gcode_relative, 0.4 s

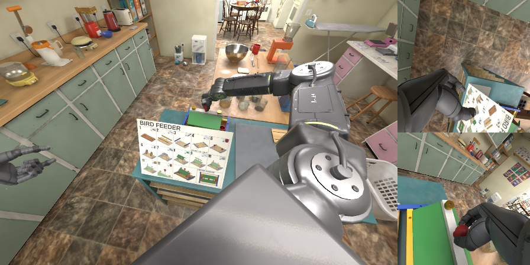R 562 -407 183, 0 1 -100, 99 -17 -1, 21, tips 12 22 104, 19 55 105, 4 56 106, -11 47 103, -23 49 92. L 505 201 355, 22 -89 -40, 2 -41 91, 25, tips 13 -13 105, 13 -66 106, 6 -37 62, -8 -34 56, -18 -33 50. Base. Head -35 52. Camera 116 -44 688, 50 -35 -79, -57 -82 0

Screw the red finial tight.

T1 G91 G1 X0.6 Y-0.4 Z0.3 A0.0 B0.2 C-28.2 S6.5
T2 G91 G1 X0.0 Y0.0 Z0.0 A0.0 B0.0 C0.0 S25.4
